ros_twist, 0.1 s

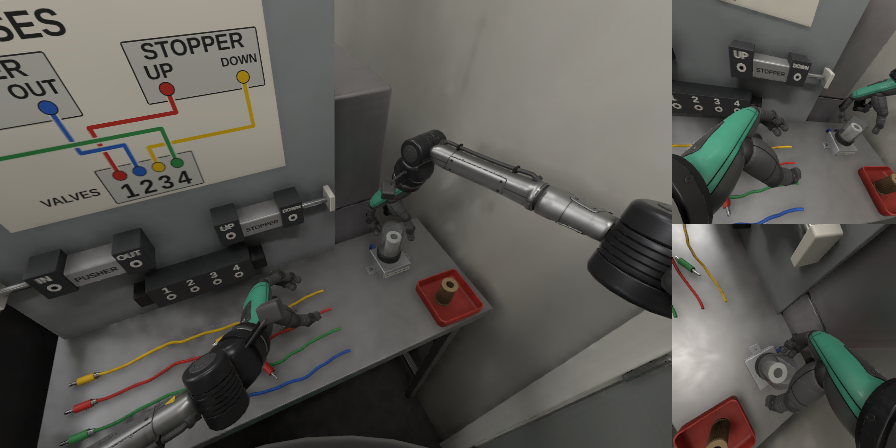R 536 -147 120, -25 -31 -92, 59 70 -40, 72, tips 15 3 124, 24 90 125, 6 90 125, -10 40 66, -21 39 59. L 356 47 151, 40 -65 -65, -85 -52 -1, 62, tips 15 -8 124, 24 -85 125, 6 -85 126, -10 -40 66, -22 -39 60. Base. Head -2 47. Camera 80 -3 640, 68 -2 -73, -3 -100 0

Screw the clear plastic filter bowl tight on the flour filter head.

right_twist: {linear: {x: 0.000, y: 0.000, z: 0.000}, angular: {x: -0.01, y: 0.00, z: 2.08}}
right_gripper: {position: 0.072}
right_thumb: {thumb_x: 0.000, thumb_y: 0.000, thumb_z: 0.000}
right_index: {index_x: 0.000, index_y: 0.000, index_z: 0.000}
right_middle: {middle_x: 0.000, middle_y: 0.000, middle_z: 0.000}
right_ring: {ring_x: 0.000, ring_y: 0.000, ring_z: 0.000}
right_little: {little_x: 0.000, little_y: 0.000, little_z: 0.000}
left_twist: {linear: {x: 0.000, y: 0.000, z: 0.000}, angular: {x: 0.00, y: 0.00, z: 0.00}}
left_gripper: {position: 0.062}
left_thumb: {thumb_x: 0.000, thumb_y: 0.000, thumb_z: 0.000}
left_index: {index_x: 0.000, index_y: 0.000, index_z: 0.000}
left_middle: {middle_x: 0.000, middle_y: 0.000, middle_z: 0.000}
left_ring: {ring_x: 0.000, ring_y: 0.000, ring_z: 0.000}
left_little: {little_x: 0.000, little_y: 0.000, little_z: 0.000}
cmd_vel: {linear: {x: 0.000, y: 0.000}, angular: {z: 0.00}}
head: {pan: 0.00, tilt: 0.00}
